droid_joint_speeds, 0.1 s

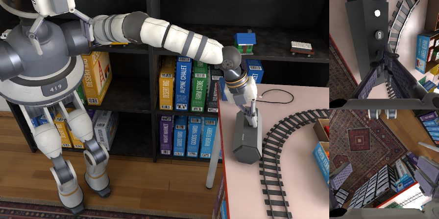R joints 170 8 92 80 -37 -106 80, 281 15 349, 0 0 -100, 0 100 0, 120. L joints 141 -5 -48 57 47 -47 -92, 636 421 100, 38 27 -88, 72 51 47, 0. Torso joints 354. Camera 930 -184 675, -58 48 -66, 63 77 0

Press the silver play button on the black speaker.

[0.00, 0.00, 0.00, 0.00, 0.00, 0.00, 0.00, 0.00, 0.04, 0.00, -0.01, -0.01, -0.02, -0.04, 0.01, 1.00, 0.000]
